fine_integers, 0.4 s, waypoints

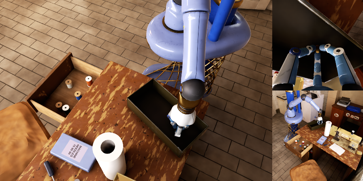R 264 517 169, 5 8 -100, -47 88 4, 13, tips 0 -14 146, 13 7 146, -13 7 146. Camera 521 802 978, -16 -52 -84, -96 29 0
26399,51726,16900,-7432,29849,956,1260,0,-1394,14586,1270,725,14616,-1263,679,14622

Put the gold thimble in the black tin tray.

26400,51758,16322,-7428,29849,960,978,0,-1253,14524,1197,564,14515,-1163,679,14622
